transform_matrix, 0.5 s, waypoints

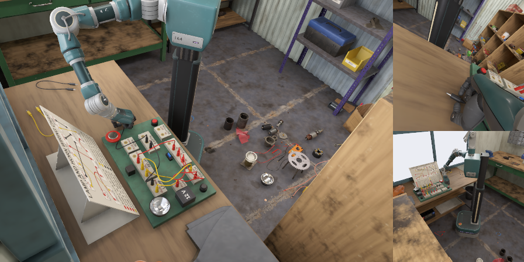R 366 -184 780, -7 -5 -100, -58 82 0, 9, tips 18 30 106, 18 64 107, 6 43 75, -10 40 66, -22 39 59. Base. Camera 1211 182 1791, -67 -3 -74, -19 97 14
matrix: -0.815 -0.575 -0.070 0.366 -0.573 0.818 -0.051 -0.184 0.086 -0.002 -0.996 0.780; gripper: 0.009; thumb: 0.018 0.030 0.106; index: 0.018 0.064 0.107; middle: 0.006 0.043 0.075; ring: -0.010 0.040 0.066; little: -0.022 0.039 0.059
base: 0.000 0.000 0.000

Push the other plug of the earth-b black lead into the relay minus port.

matrix: -0.815 -0.575 -0.070 0.366 -0.573 0.818 -0.052 -0.184 0.087 -0.002 -0.996 0.780; gripper: 0.000; thumb: 0.018 0.035 0.106; index: 0.018 0.058 0.108; middle: 0.006 0.044 0.075
